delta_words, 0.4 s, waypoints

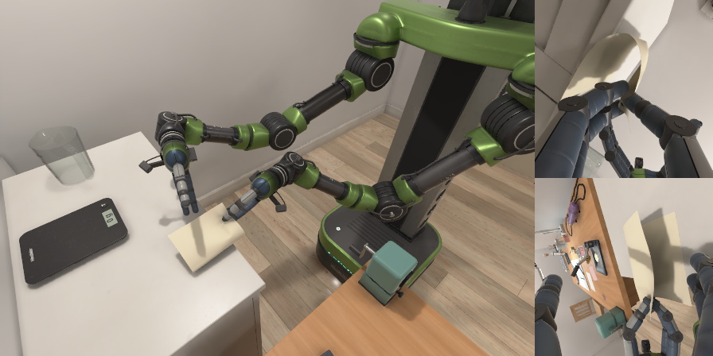R -186 478 425, 28 57 -77, -20 82 54, 126, tips 0 -75 146, 12 74 146, -12 74 146. L -99 536 438, -75 31 -59, 8 -84 -54, 0, tips 0 6 147, 12 -3 148, -12 -3 148. Camera 1366, 0 68 73, 100 1 0

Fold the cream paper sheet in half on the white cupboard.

R right 0 tipaway 0t500500500i500501500m500500500 L right 9 up 17 near 12 tipaway 13 ccw 6 tipleft 17t500493497i500506497m500506497
